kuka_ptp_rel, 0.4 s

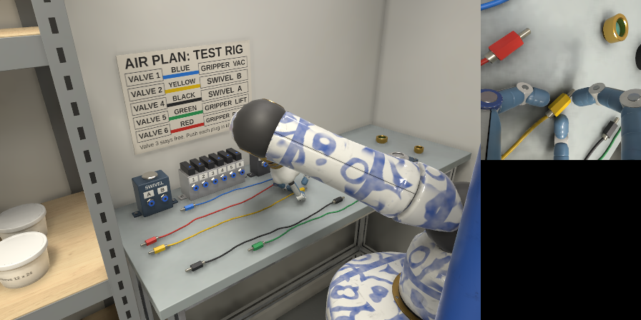R joints -56 65 -64 98 29 44 130, 566 -21 9, 12 -56 -82, -77 -58 28, 30, tips 0 -23 132, 20 12 133, -20 12 132. Torso joints 519. Base. Camera -224 462 532, 85 -32 -41, -37 -93 -5

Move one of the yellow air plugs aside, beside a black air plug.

GRIP(15.4)
SET_thumb({thumb_x 0.0, thumb_y 6.1, thumb_z -0.3})
SET_index({index_x -6.0, index_y -3.8, index_z 0.0})
SET_middle({middle_x 5.8, middle_y -3.3, middle_z -0.1})
